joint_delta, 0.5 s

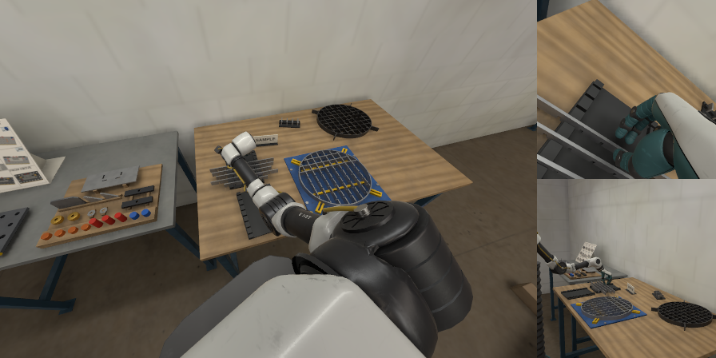R joints 33 6 62 -9 -60 24, 618 -327 53, 0 0 -100, 91 -40 0, 12, tips 15 33 124, 24 60 125, 6 60 125, -10 40 66, -21 39 60. Torso joints 454. Base. Head -38 52. Camera 51 -50 699, 48 -38 -79, -62 -79 0

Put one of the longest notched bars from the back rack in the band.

R500497462493537509501t500500500i500500500m500500501r500500500l501500499
